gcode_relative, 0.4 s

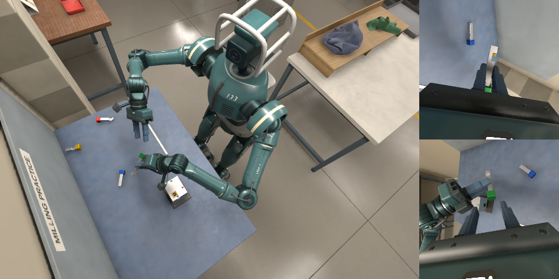R 487 -53 271, 38 58 -72, 32 -81 -48, 45. L 554 21 197, 56 -60 -57, 42 -38 82, 13. Base. Camera 568 388 1092, -33 -30 -90, -79 61 9

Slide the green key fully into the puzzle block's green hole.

T1 G91 G1 X4.2 Y9.6 Z-4.0 A0.0 B-0.4 C0.3 S45.5
T2 G91 G1 X-0.9 Y2.8 Z3.3 A-1.5 B0.8 C2.1 S0.4
